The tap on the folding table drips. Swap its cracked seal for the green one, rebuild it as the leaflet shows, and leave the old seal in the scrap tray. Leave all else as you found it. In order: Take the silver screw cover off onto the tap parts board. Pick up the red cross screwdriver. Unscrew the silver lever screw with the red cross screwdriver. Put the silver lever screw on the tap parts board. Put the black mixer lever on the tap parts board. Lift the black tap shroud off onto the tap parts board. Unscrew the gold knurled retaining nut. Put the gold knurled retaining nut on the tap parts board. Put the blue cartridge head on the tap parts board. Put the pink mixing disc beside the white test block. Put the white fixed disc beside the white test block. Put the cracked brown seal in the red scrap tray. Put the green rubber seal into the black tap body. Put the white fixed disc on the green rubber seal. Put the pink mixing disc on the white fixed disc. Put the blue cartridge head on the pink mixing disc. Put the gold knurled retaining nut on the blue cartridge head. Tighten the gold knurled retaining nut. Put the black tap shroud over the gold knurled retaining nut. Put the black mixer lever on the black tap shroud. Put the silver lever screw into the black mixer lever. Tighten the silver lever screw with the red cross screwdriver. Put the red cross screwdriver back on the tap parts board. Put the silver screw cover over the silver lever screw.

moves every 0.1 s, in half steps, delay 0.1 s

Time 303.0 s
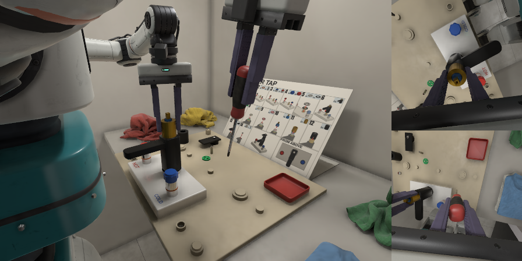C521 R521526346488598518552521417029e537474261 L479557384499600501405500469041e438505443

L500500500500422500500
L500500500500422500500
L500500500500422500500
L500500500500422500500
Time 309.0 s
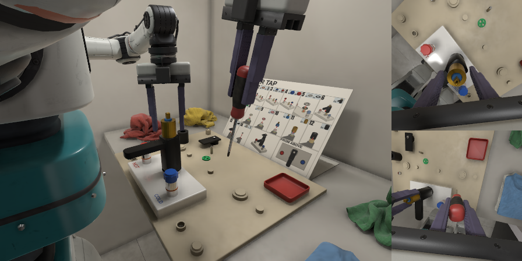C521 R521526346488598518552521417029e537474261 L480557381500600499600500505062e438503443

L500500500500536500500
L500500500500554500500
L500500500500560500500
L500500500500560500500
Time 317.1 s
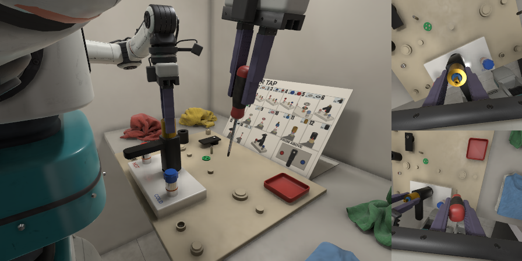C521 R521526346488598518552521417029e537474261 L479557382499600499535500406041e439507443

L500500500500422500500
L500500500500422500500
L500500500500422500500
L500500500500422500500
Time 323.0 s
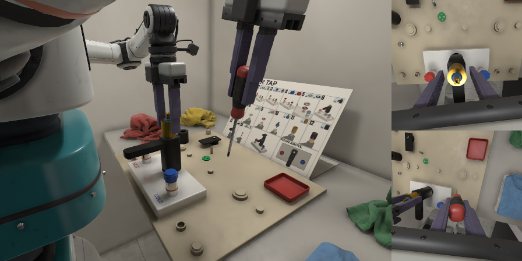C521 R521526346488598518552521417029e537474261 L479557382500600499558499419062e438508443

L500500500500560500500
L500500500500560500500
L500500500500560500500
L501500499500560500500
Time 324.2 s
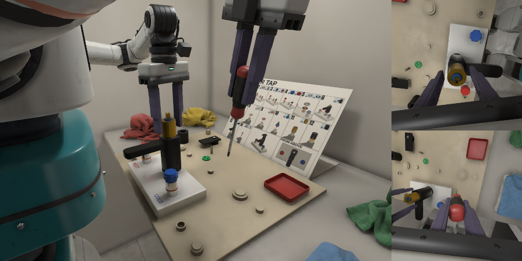C521 R521526346488598518552521417029e537474261 L479557383499600500430499429062e439509442

L500500500500560500500
L500500500500560500500
L500500500500560500500
L500500500500560500500
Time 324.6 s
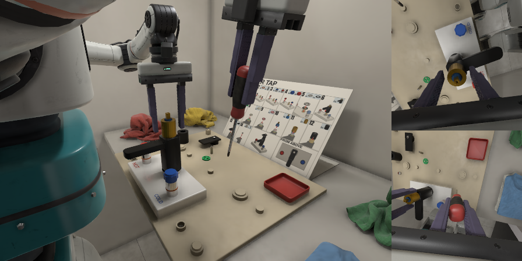C521 R521526346488598518552521417029e537474261 L479557384499600500405499468062e439509442

L500500500500548500500
L500500500500524500500
hold
hold
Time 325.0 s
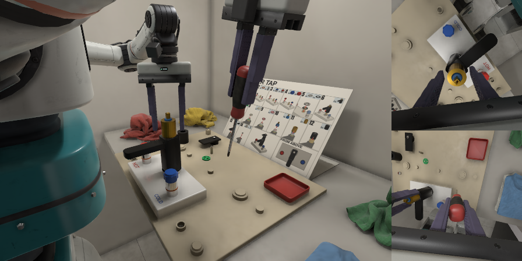C521 R521526346488598518552521417029e537474261 L480557384499600500400499496062e439510442

hold
hold
hold
hold
L500500500500500500496
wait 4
L500500500500500500496
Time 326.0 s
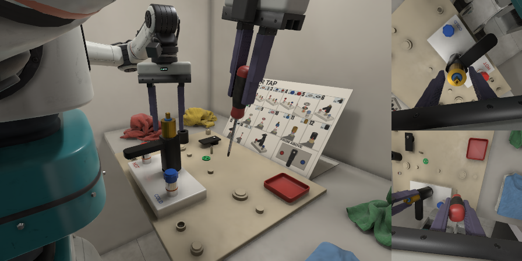C521 R521526346488598518552521417029e537474261 L480557384499600500400499495058e439510442

hold
L500500500500500500496
hold
L500500500500500500496
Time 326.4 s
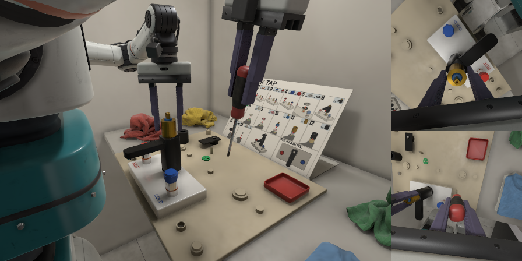C521 R521526346488598518552521417029e537474261 L480557384499600500400499495050e439510442

hold
L500500500500500500496
hold
L500500500500500500496
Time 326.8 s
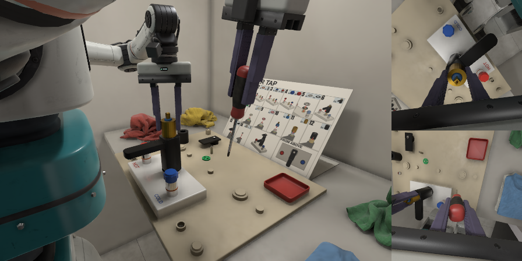C521 R521526346488598518552521417029e537474261 L480557384499600500400499495042e439510442

hold
L500500500500500500496
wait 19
L500500500500486500500
L500500500500458500500
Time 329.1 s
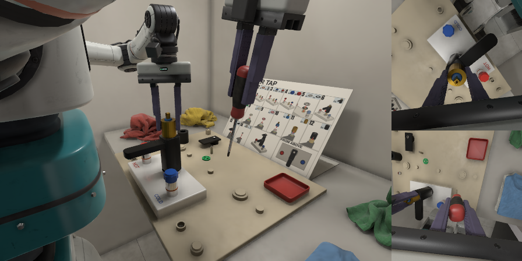C521 R521526346488598518552521417029e537474261 L480557384499600500400499494041e439510442

L500500500500438500500
L500500500500430500500
L500500500500430500500
L500500500500430500500
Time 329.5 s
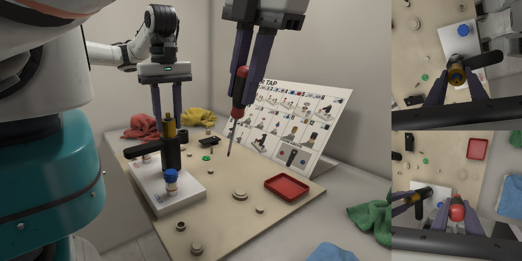C521 R521526346488598518552521417029e537474261 L479557383499600500414500449041e439510442

L500500500500430500500
L500500500500430500500
L500500500500430500500
L500500500500430500500
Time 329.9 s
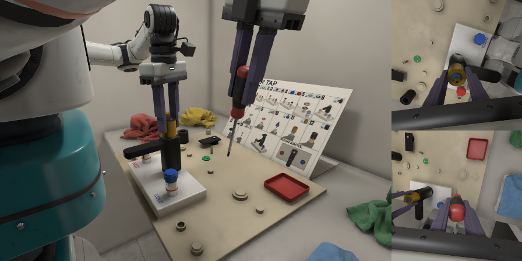C521 R521526346488598518552521417029e537474261 L479557383499600500452500412041e439510442

L500500500500430500500
L500500500500430500500
L500500500500430500500
L500500500499430501500
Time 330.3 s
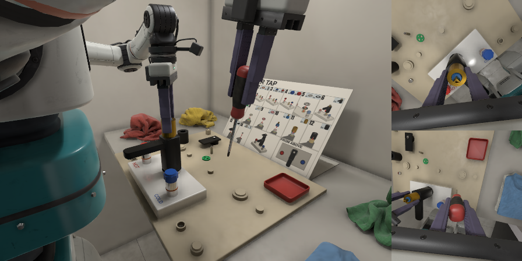C521 R521526346488598518552521417029e537474261 L478557383500600500504500400041e439510442

L500500500499430501500
L499500499500430500500
L499500499500430500500
L500500500500430500500
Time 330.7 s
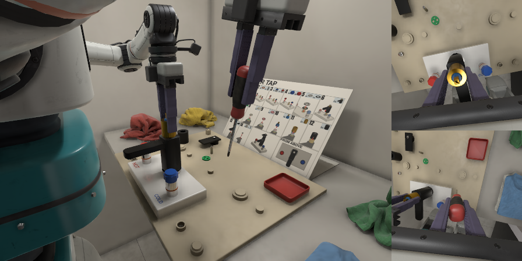C521 R521526346488598518552521417029e537474261 L479557382500600499554500416041e439510442

L500500500500430500500
L500500500500430500500
L500500500500430500500
L499500499500444500500
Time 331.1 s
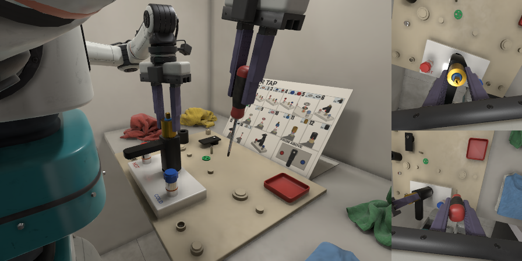C521 R521526346488598518552521417029e537474261 L479557382500600499590500456041e439510442

L499500499500472500500
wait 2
L500500500
hold
L500498500e499490501
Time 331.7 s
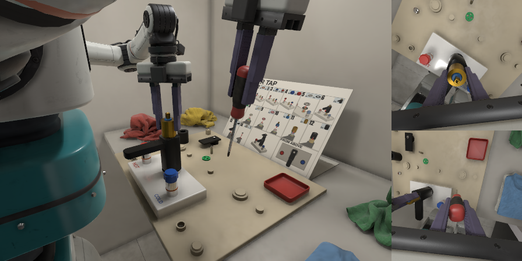C521 R521526346488598518552521417029e537474261 L479557381500600499596500474041e439510442

Le499486501
L500500500e500504500
hold
hold
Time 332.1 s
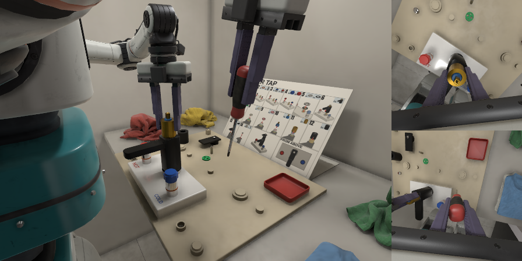C521 R521526346488598518552521417029e537473261 L479557381500600499596500474041e439509442

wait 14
L500500500500500500521
hold
hold
hold
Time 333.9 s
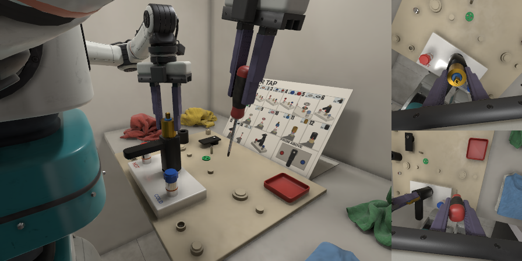C521 R521526346488598518552521417029e537474261 L479557381500600499596500474041e439509442

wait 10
L500500500500500500496
hold
hold
hold
hold
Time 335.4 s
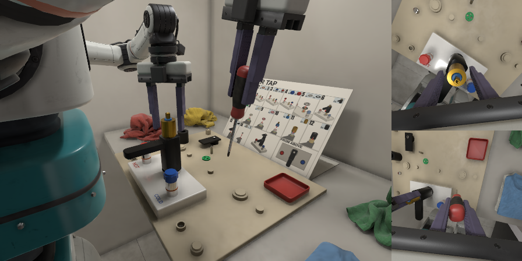C521 R521526346488598518552521417029e537474261 L479557381500600499596500474062e439509442

L500500500500500500496
hold
L500500500500500500496
hold
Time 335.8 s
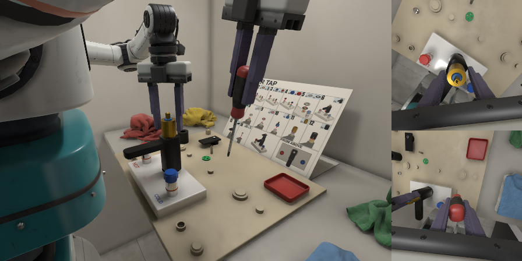C521 R521526346488598518552521417029e537474261 L479557381500600499596500474054e439509442

L500500500500500500496
hold
L500500500500500500496
hold
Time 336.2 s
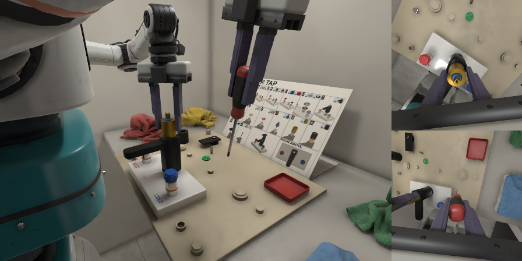C521 R521526346488598518552521417029e537474261 L479557381500600499596500474046e439509442

L500500500500500500496
hold
hold
hold
L500500500500500500496
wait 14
L500500500500500500521
hold
hold
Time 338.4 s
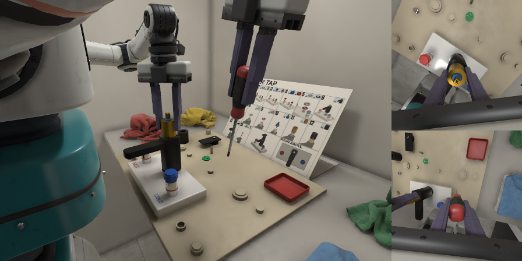C521 R521526346488598518552521417029e537474261 L479557382500600499596500474041e439509442

hold
hold
hold
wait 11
L500500500500514500500
